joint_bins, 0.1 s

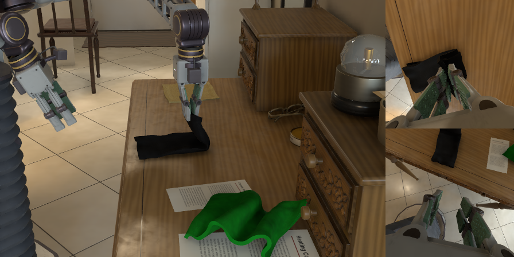R joints 89 22 -91 120 -107 67 48, 405 135 149, 19 40 -90, 80 -59 -10, 44. L joints 113 76 -122 104 93 -79 -9, 522 448 95, 0 0 -100, 57 82 0, 6. Torso joints 256. Camera 1388 -531 627, -60 69 -41, 75 66 0

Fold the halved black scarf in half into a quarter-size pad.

128 128 128 128 128 128 128 100 127 129 128 139 120 128 140 12 128
